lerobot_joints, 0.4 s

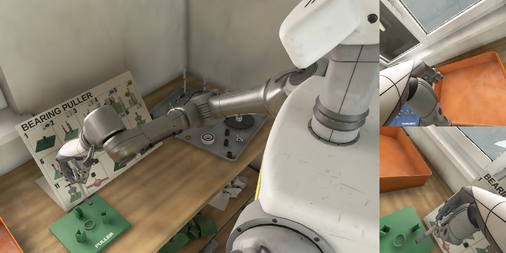R joints 48 28 -56 111 24 -90 64, 630 -29 158, 0 -1 -100, 99 17 0, 10, tips 16 37 134, 26 65 135, 6 62 135, -11 47 60. L joints 34 63 -12 127 53 -100 51, 596 376 341, 0 0 -100, -99 -11 0, 104, tips 9 10 133, 25 -112 135, 6 -113 135, -11 -113 131. Torso joints 783. Base. Camera 88 408 854, 33 -70 -63, -91 -42 0
{"right_j1.pos": 47.9, "right_j2.pos": 28.3, "right_j3.pos": -56.1, "right_j4.pos": 111.4, "right_j5.pos": 23.7, "right_j6.pos": -90.0, "right_j7.pos": 63.8, "right_grip.pos": 9, "right_thumb_x.pos": 16.4, "right_thumb_y.pos": 37.3, "right_thumb_z.pos": 133.9, "right_index_x.pos": 26.1, "right_index_y.pos": 64.7, "right_index_z.pos": 135.3, "right_middle_x.pos": 6.1, "right_middle_y.pos": 62.0, "right_middle_z.pos": 134.5, "right_ring_x.pos": -10.6, "right_ring_y.pos": 46.7, "right_ring_z.pos": 60.3, "left_j1.pos": 34.4, "left_j2.pos": 62.5, "left_j3.pos": -12.1, "left_j4.pos": 126.9, "left_j5.pos": 53.3, "left_j6.pos": -99.6, "left_j7.pos": 51.3, "left_grip.pos": 100, "left_thumb_x.pos": 8.8, "left_thumb_y.pos": 9.9, "left_thumb_z.pos": 133.1, "left_index_x.pos": 24.9, "left_index_y.pos": -112.4, "left_index_z.pos": 134.8, "left_middle_x.pos": 6.5, "left_middle_y.pos": -112.6, "left_middle_z.pos": 135.3, "left_ring_x.pos": -11.4, "left_ring_y.pos": -113.3, "left_ring_z.pos": 131.3, "t1.pos": 782.6, "forward.pos": 0.0, "left.pos": 0.0, "turn_left.pos": 0.0}

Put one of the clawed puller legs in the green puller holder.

{"right_j1.pos": 49.8, "right_j2.pos": 25.4, "right_j3.pos": -57.0, "right_j4.pos": 108.2, "right_j5.pos": 24.2, "right_j6.pos": -87.6, "right_j7.pos": 61.9, "right_grip.pos": 0, "right_thumb_x.pos": 15.4, "right_thumb_y.pos": 56.3, "right_thumb_z.pos": 126.9, "right_index_x.pos": 23.6, "right_index_y.pos": 52.8, "right_index_z.pos": 131.2, "right_middle_x.pos": 6.1, "right_middle_y.pos": 55.0, "right_middle_z.pos": 131.5, "right_ring_x.pos": -10.6, "right_ring_y.pos": 46.1, "right_ring_z.pos": 60.5, "left_j1.pos": 34.5, "left_j2.pos": 62.5, "left_j3.pos": -12.1, "left_j4.pos": 126.9, "left_j5.pos": 53.3, "left_j6.pos": -99.6, "left_j7.pos": 51.4, "left_grip.pos": 100, "left_thumb_x.pos": 8.8, "left_thumb_y.pos": 9.9, "left_thumb_z.pos": 133.1, "left_index_x.pos": 24.9, "left_index_y.pos": -112.4, "left_index_z.pos": 134.9, "left_middle_x.pos": 6.5, "left_middle_y.pos": -112.6, "left_middle_z.pos": 135.3, "left_ring_x.pos": -11.4, "left_ring_y.pos": -113.3, "left_ring_z.pos": 131.3, "t1.pos": 782.6, "forward.pos": 0.1, "left.pos": -0.2, "turn_left.pos": 0.0}
